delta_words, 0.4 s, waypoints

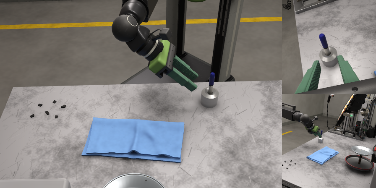R 129 673 778, 74 65 -13, -18 0 -98, 40. Camera 756, -2 68 73, 100 4 0

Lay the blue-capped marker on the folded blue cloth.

R down 21 tipright 1
